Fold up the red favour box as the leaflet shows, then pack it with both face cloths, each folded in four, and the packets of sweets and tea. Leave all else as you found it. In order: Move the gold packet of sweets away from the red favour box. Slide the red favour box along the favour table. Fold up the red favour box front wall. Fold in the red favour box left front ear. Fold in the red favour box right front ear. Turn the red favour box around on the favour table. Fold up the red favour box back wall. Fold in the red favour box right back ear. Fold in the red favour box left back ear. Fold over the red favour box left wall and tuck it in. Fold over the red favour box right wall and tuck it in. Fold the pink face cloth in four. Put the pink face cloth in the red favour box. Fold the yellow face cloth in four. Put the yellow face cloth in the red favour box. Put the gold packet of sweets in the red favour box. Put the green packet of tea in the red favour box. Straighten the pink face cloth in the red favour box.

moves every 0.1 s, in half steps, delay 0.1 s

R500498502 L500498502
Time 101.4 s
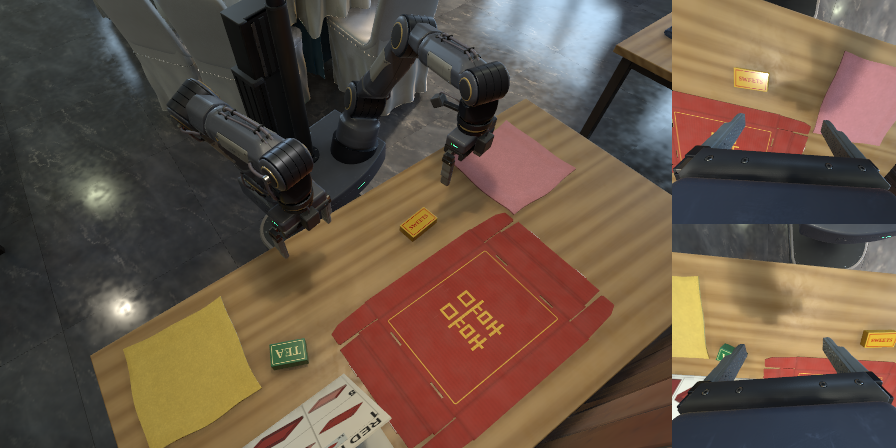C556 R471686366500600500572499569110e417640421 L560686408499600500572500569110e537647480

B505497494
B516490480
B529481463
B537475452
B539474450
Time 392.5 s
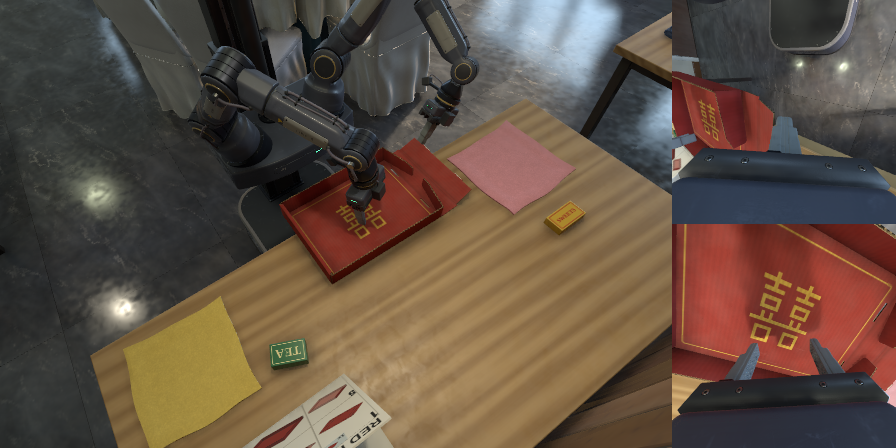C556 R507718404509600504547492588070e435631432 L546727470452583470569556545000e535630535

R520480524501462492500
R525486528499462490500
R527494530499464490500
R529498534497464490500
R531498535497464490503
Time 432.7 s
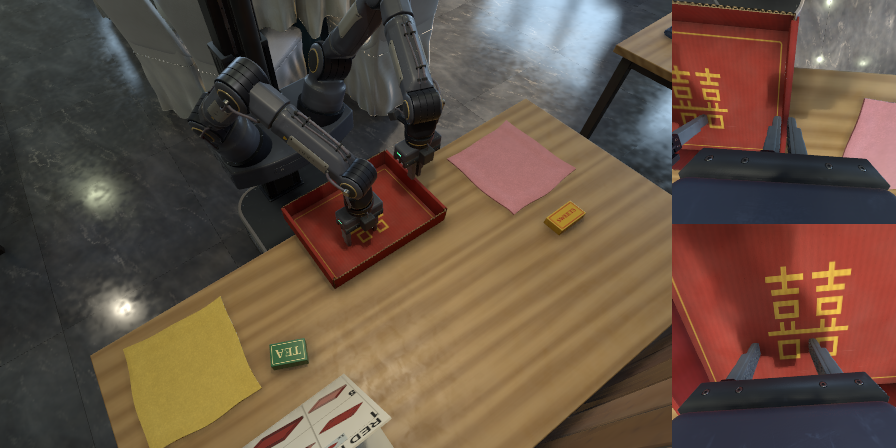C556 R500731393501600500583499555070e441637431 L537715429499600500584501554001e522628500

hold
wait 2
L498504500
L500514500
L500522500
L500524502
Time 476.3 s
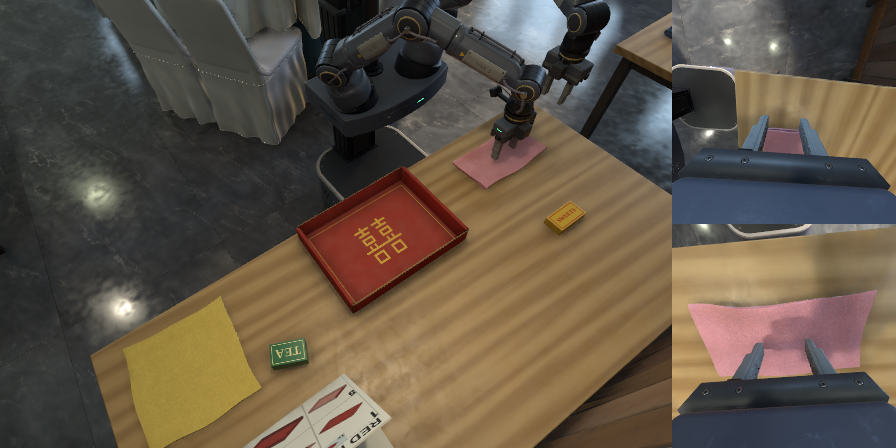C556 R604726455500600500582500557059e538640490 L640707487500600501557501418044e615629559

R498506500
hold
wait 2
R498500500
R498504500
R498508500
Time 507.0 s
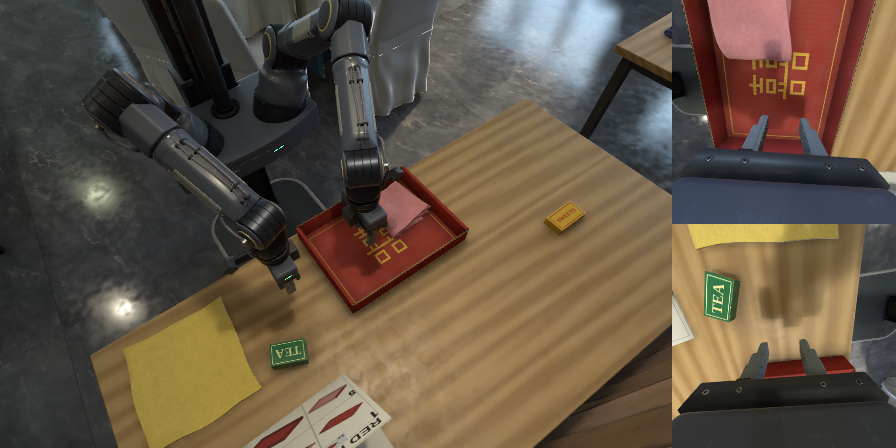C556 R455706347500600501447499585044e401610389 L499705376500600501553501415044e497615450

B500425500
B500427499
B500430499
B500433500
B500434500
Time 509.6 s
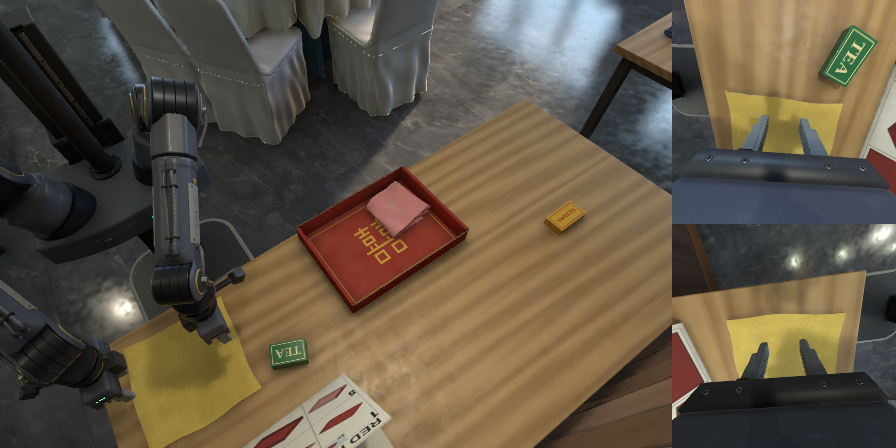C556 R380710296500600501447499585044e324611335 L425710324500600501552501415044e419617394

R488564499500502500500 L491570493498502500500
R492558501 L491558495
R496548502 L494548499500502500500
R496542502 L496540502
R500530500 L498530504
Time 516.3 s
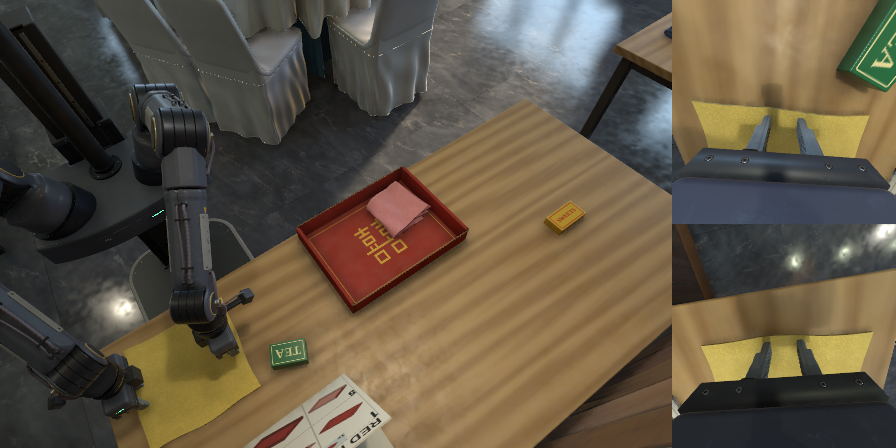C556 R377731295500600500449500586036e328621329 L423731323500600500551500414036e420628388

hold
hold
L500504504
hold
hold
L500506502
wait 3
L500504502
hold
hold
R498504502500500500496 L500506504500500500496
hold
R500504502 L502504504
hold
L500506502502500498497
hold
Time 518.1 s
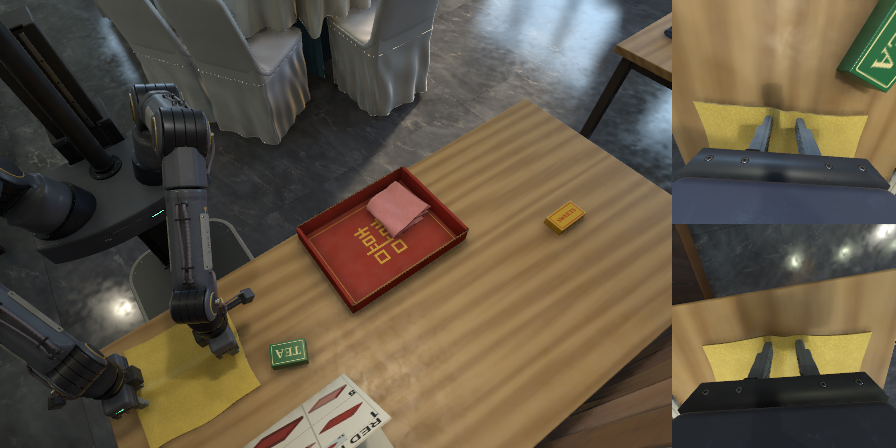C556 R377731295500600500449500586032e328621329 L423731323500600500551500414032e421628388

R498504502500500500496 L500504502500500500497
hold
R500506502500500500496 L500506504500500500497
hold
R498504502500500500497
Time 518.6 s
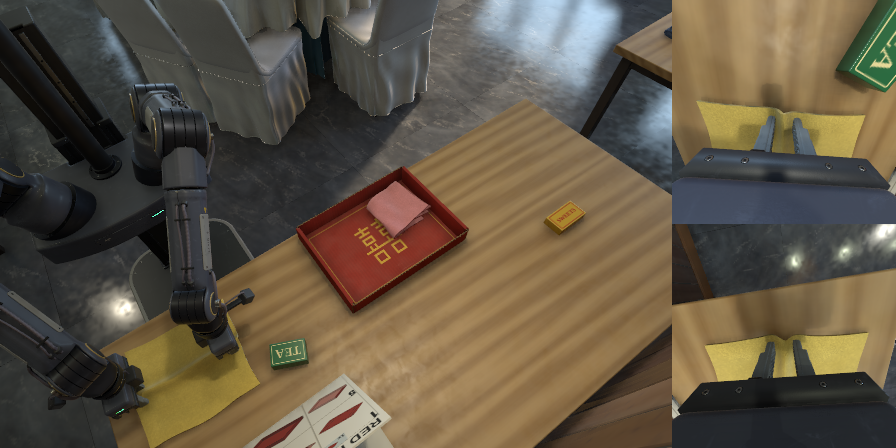C556 R377731295500600500449500586025e328621329 L423731323500600500551500414024e420628388

hold
R498504502500500500497 L500504504502500500496
hold
L500506504500500500497
R500504502
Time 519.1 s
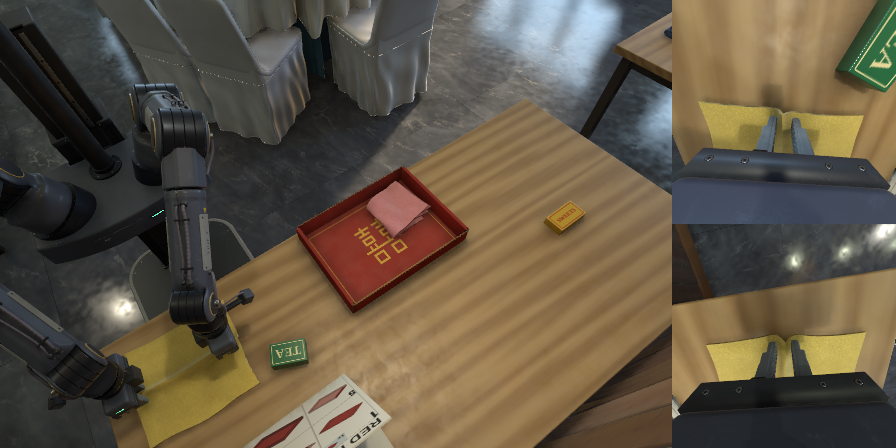C556 R377731295500600501449499586020e328621329 L423731323501600500551500414020e420628388

R500504502498500500496 L500506504500500500497
hold
R498504502500500500496 L500504504502500500496
hold
R498506502500500500497 L500506504502500500497
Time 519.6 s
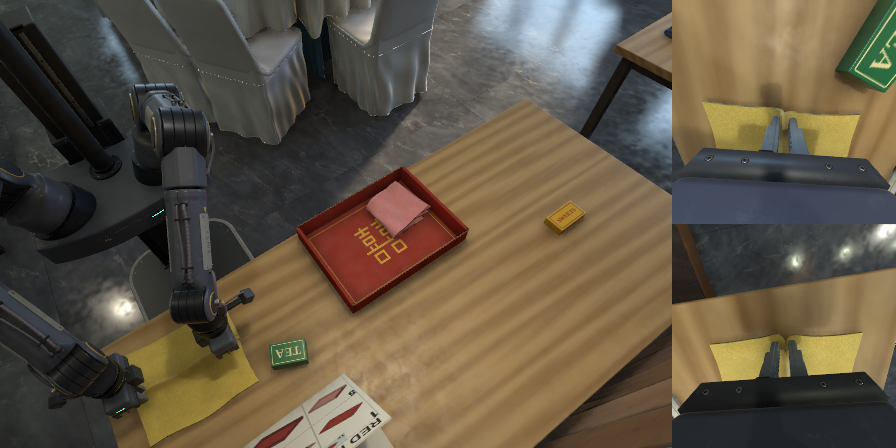C556 R377731295500600500449500586012e328621329 L423731323500600500551499414011e420628388

R500504502
R500504502500500502497
hold
R498504502500500500500 L501506506500500500497
hold
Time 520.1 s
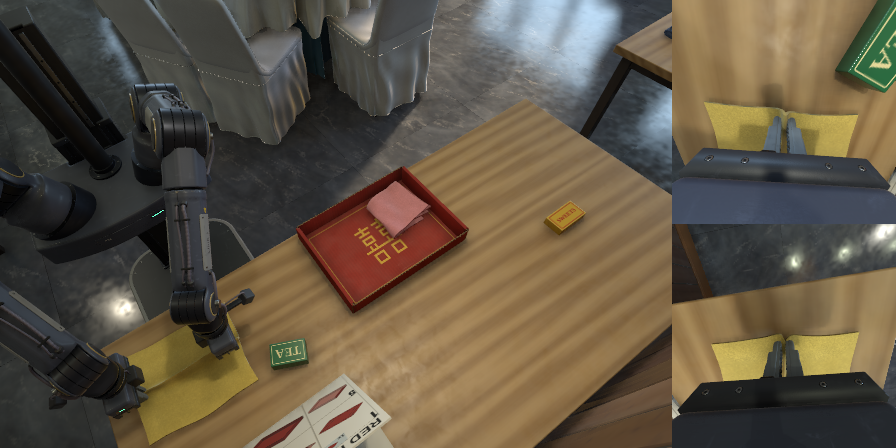C556 R377731295499600500449499586005e329621329 L424731323500600500551500414007e420628388

R498504502500500500497
hold
L503504506
R500504502 L503506506502500500506
hold
R500506502500500500506
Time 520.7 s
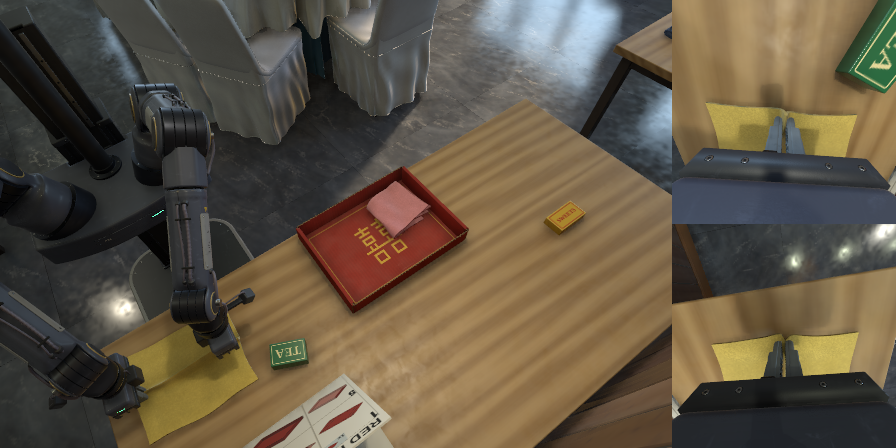C556 R377731295500600501449499586004e329621329 L424731323500600500551500414005e421628388

hold
hold
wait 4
R498496502 L500498504
R500488500 L500490504
R500476498 L500478502
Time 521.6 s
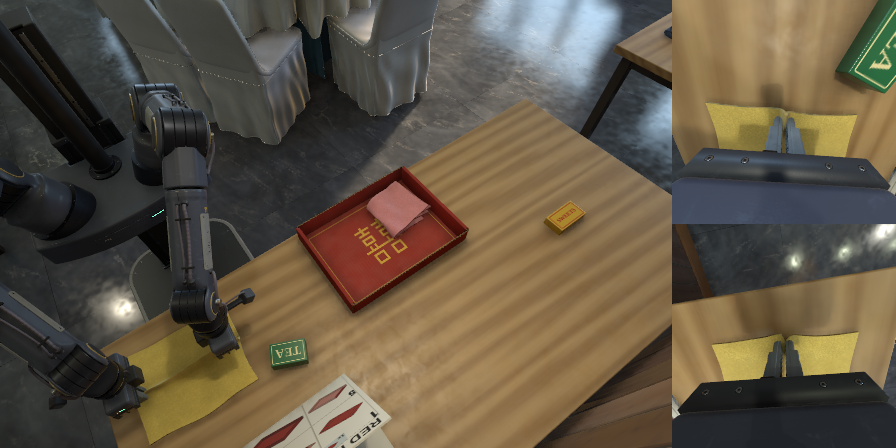C556 R377731295500600501449499586005e328621329 L424731323500600500551500414005e420628388

R500466498 L500468500
R498460496 L502462498
R502460496 L504460496
R505454491 L507456491
R509452489 L507454489
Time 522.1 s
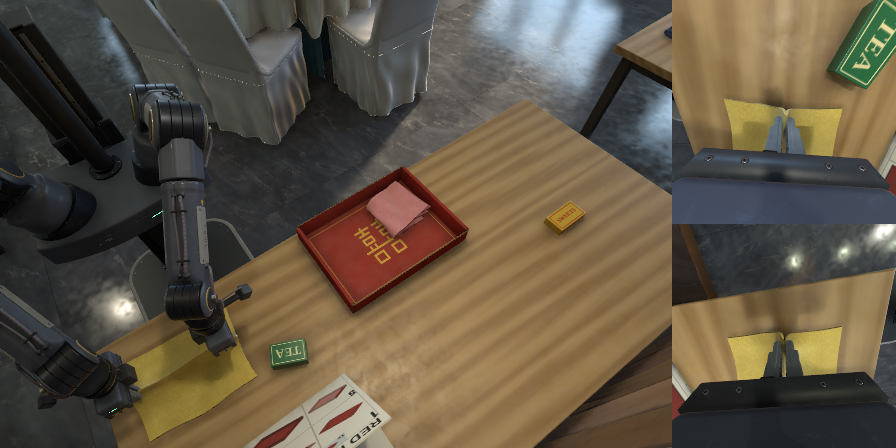C556 R378723294500600501449499586005e326617331 L424723322500600500551500414005e420624390

R509448485 L509450485
R509450485 L507450485
R509452485 L509452485
R509454487 L509454485
R509456487 L509456485
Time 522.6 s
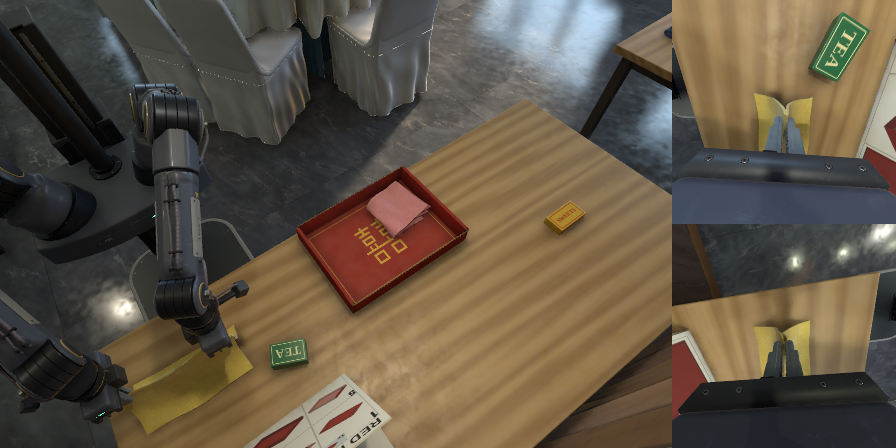C556 R380710290500600501449499586005e325614332 L426711318500600500551500414005e419622390

R509456485 L509458485
R507464487 L507464489
R505476491 L503476494
R504488496 L502486498
hold
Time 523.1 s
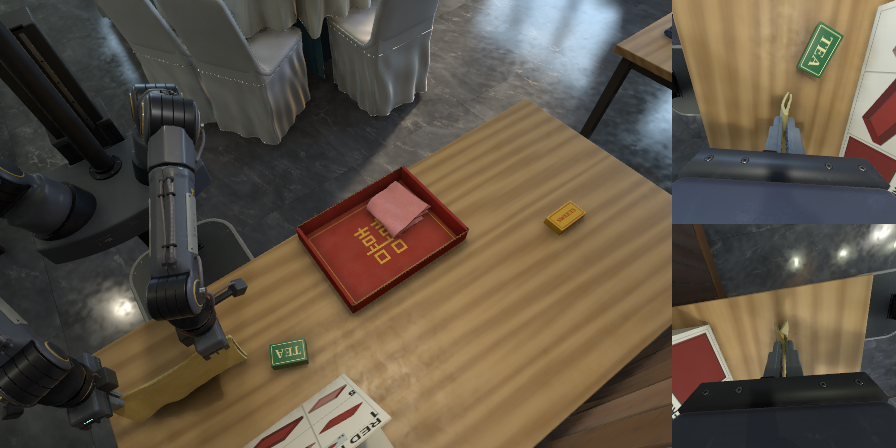C556 R382701286500600501449499586005e325614333 L428702315500600500551500414005e417622390

hold
hold
hold
hold
hold
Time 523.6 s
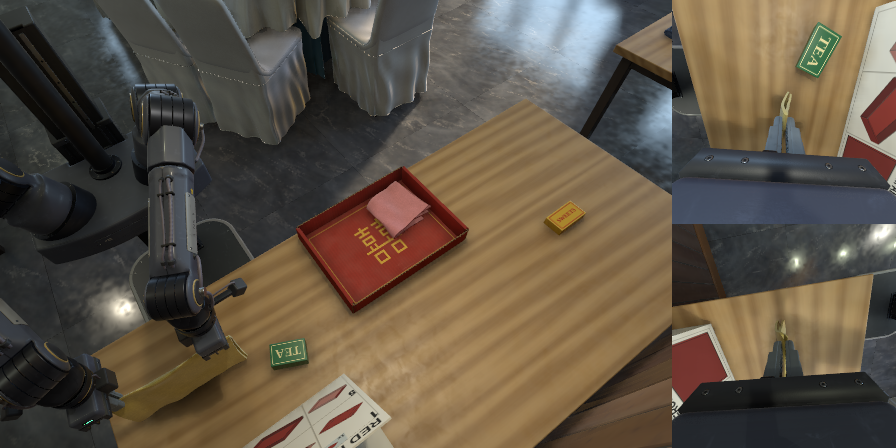C556 R383701286500600501449499586005e326614333 L428702314500600500551500414005e417622390

hold
hold
hold
hold
L498498502
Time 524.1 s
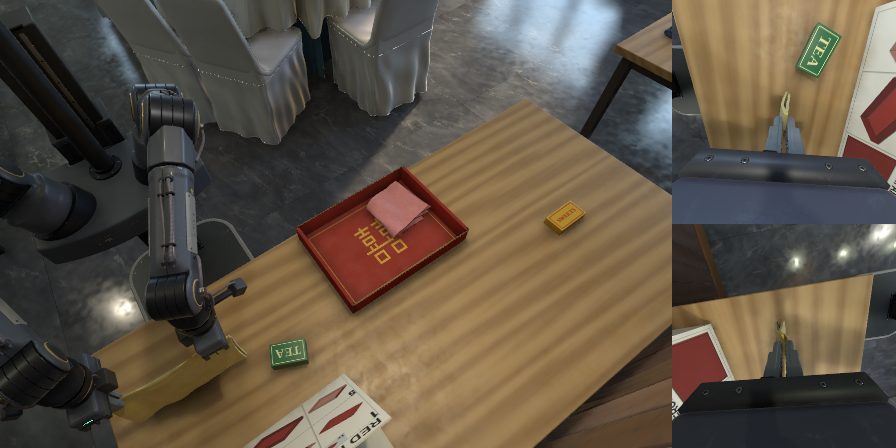C556 R383701286500600501449499586005e326614333 L428702314500600500551500414005e417622390

hold
hold
hold
hold
hold
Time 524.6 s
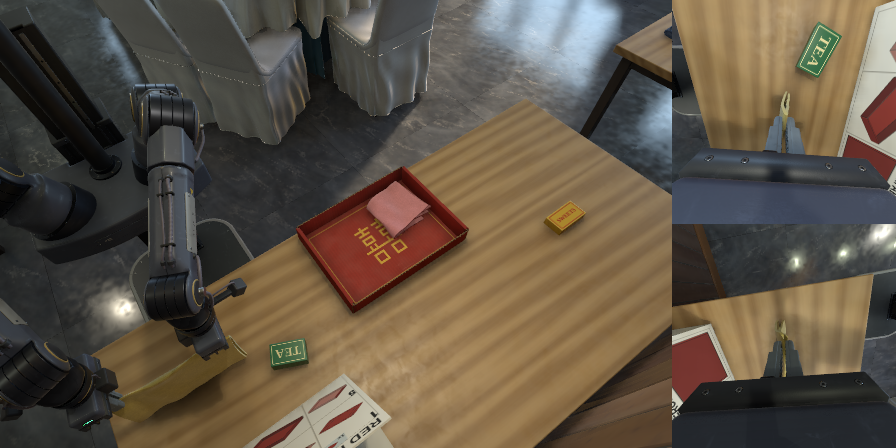C556 R383701286500600501449499586005e326614333 L428702314500600500551500414005e417622390

Le489500493
Le475494488
Le463490485
Le460490483
Le458492484
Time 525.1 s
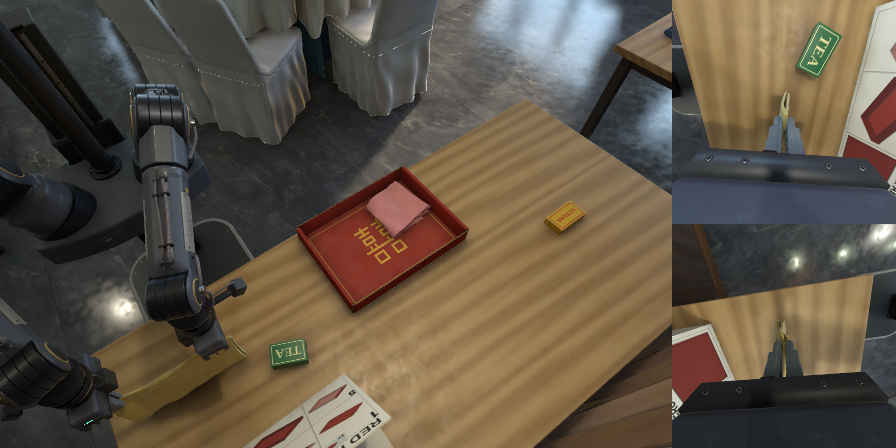C556 R383701286500600501449499586005e326614333 L428702314500600500551500414005e413620388

Le458496482
Le458500482
Le458502482
Le458506480
Le458510480
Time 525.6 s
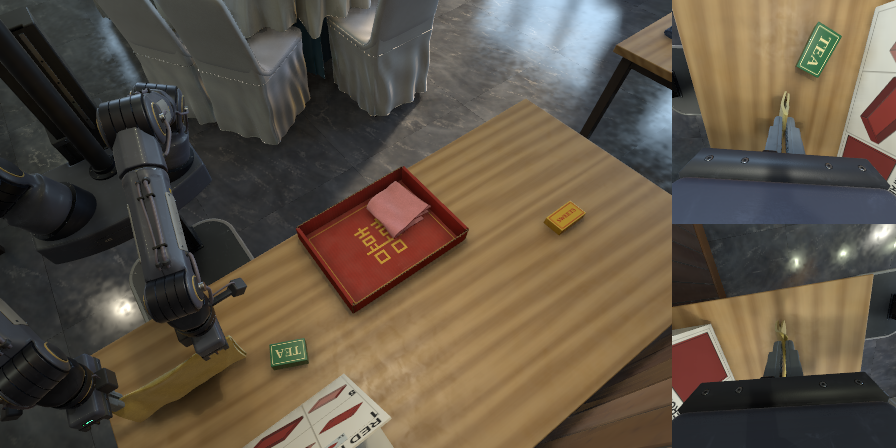C556 R383701286500600501449499586005e326614333 L428701314500600500551500414005e402618385

Le460512480
Le460516480
Le460518480
Le462522479
R498498502498500500500 L500500502e467520485
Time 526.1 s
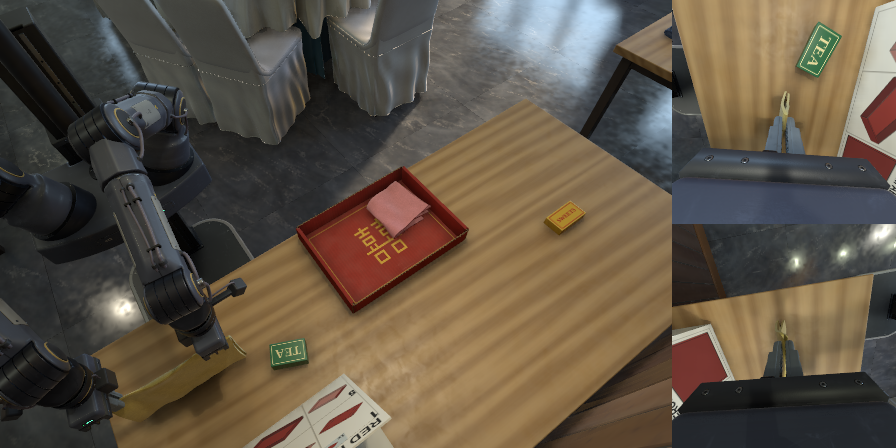C556 R383701286500600501449499586005e326614333 L428702314500600500551500414005e391620380

R495502509494500499500 L497506506496500496500
R491508515491500495500 L493510513491500495500
R488512521487500493500 L490514519487500493500
R484516526485500491500 L490516523485500491500
R482518528483500491500 L486516527483500489500
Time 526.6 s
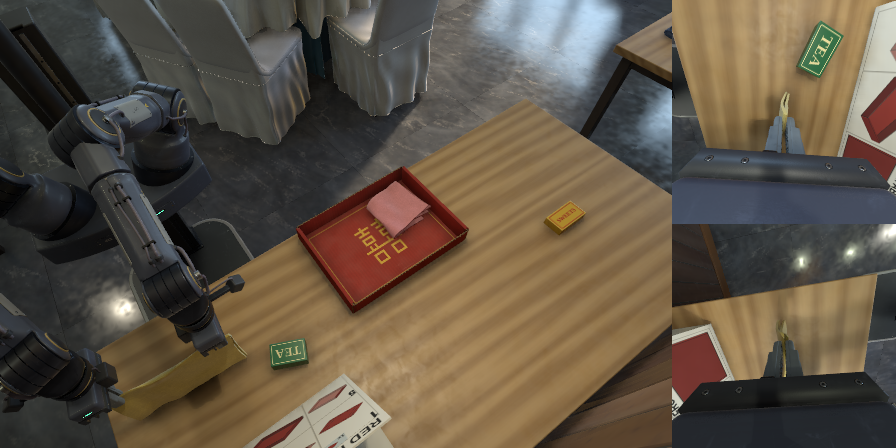C556 R381703288502600495449505586005e323610335 L427704316503600495550494414005e383618380

R482518528483500489500 L484516528483500489500
R485516530485500489500 L483518530485500489500
R485518530483500489500 L483522532485500489500
R484520528483500491500 L483520532483500489500
R482524528481500490500 L485522531481500490500
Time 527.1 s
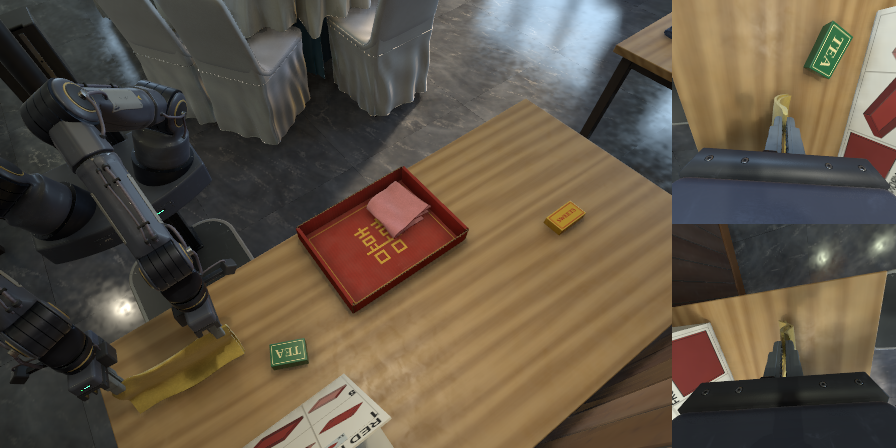C556 R377708295511598481451522584005e319602341 L423709323512597481549478416005e376609387

R482526528481500490500 L485524530481500490500
R483526530481500490500 L482526528481500490500
R482528528481500490500 L484526528481500488500
R482528526481500490500 L486526527481500488500
R484530526481500490500 L488528527483500489500
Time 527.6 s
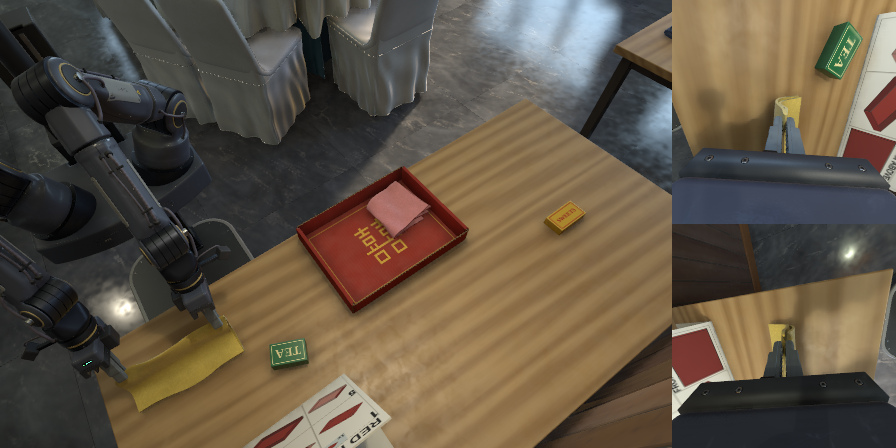C556 R373715302520592466454539579005e325597351 L419715330521592466546460421005e375603392

R486528525483500489500 L490528527483500489500
R488526521483500491500 L492528525483500489500
R489524515481500492500 L490524521483500489500
R489522513481500492500 L491522517485500491500
R489522513483500491500 L491522517485500491500e551520491
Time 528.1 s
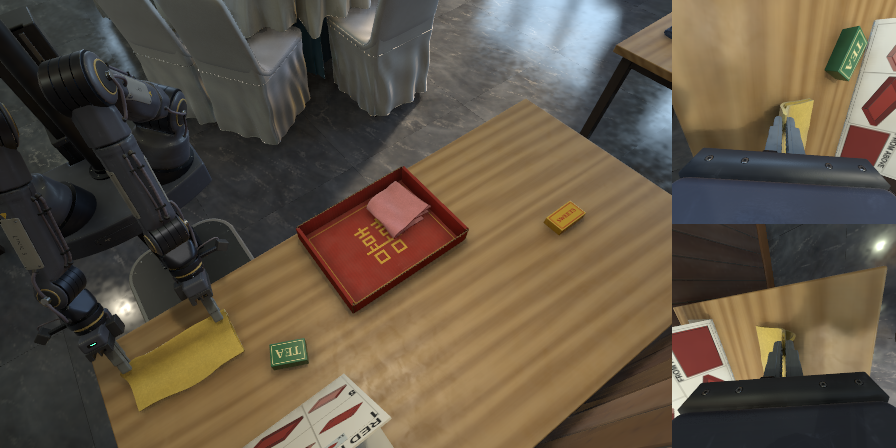C556 R370722308527584453457554572005e353605374 L416723336528583453542445428005e387603394

R489522513487500491500 L493522515487500491500e547524488
R489522513487500493500 L493520513487500493500e535526485
R491518511490502495500 L495518509490500495500e525524484
R495512509492502497500 L495512509491500495500e519520488
R496506504496500498500 L498506504e511512493
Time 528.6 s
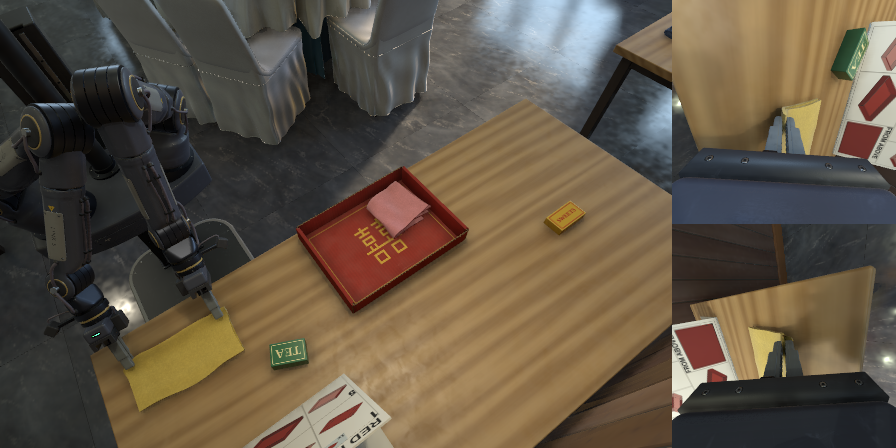C556 R368728311533576444461565565005e368621388 L414728339533576443538435435005e397608391

hold
hold
hold
R500496500500500500514 L502496498500498500514
R502494496500500500513 L504494496500498500512
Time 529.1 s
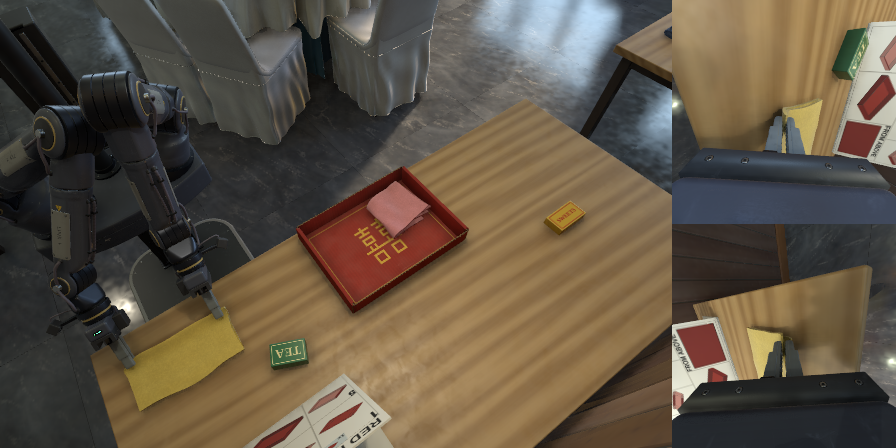C556 R368728311533575442462567564005e369624389 L414729339534574442537433436005e398609390

R503492494 L504492496500500500500
R503492494500502500521 L504490496500500500521
R504490496 L504490496
R502490498500500500510 L500490496500500500511
R497486506 L494484505
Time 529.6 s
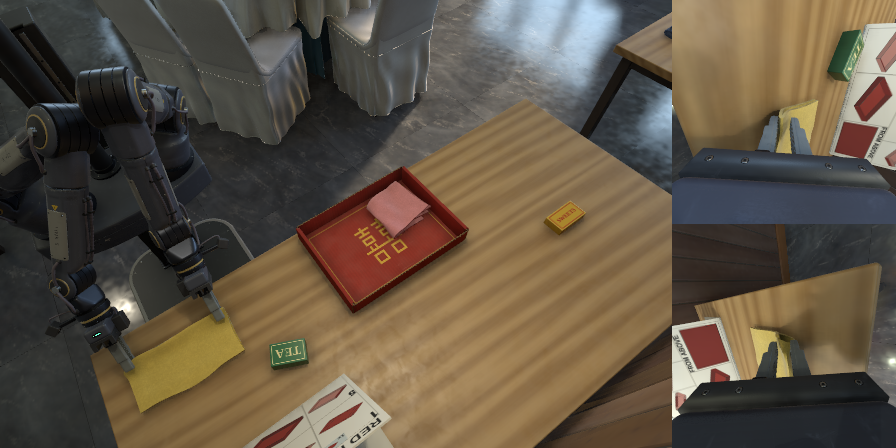C556 R369727310533575442462566565022e368622388 L415727338534574443538433436017e398608391

R491480515 L489478513500500500513
R490474519 L488476521
R489476517500500500504 L488480521
R489482511504500502500 L489484509500494504500
R490488505508500503500 L490492499503488512506
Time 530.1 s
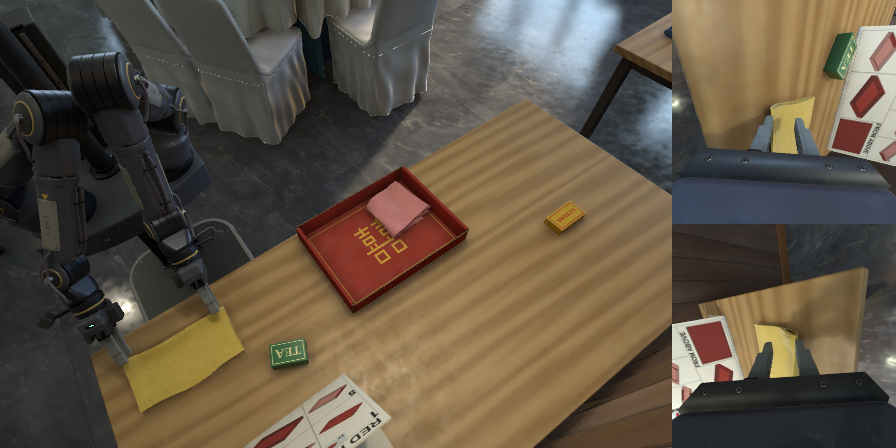C556 R367722313533575443462566564032e365617391 L413722341534575443538433436030e396604395

R488492499512502505500 L489492493504480518500
R486492497513502507504 L489490493504474522504
R484490497515502509500 L487488493506472524500
R484488497515500509500 L485490493506474526504
R484488497517500507500 L484492495506474526500
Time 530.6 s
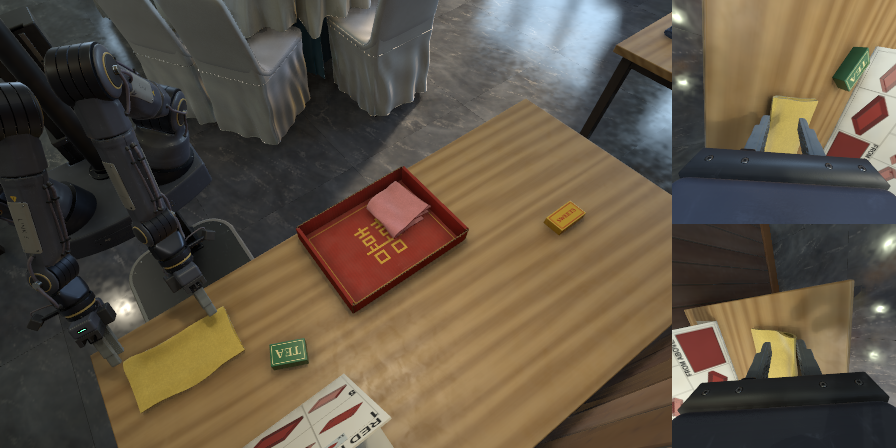C556 R364720312528583451459556572036e355605382 L411720339531583453561445443044e388600397

R484488497517502507505 L486494495506472524504
R482490500517502509500 L483492491504472524500e345534476
R482490498515500509500 L483490486504472522503
R486490499517500509500 L486492481504470520500
R488486495515502507504 L490496481507468515503
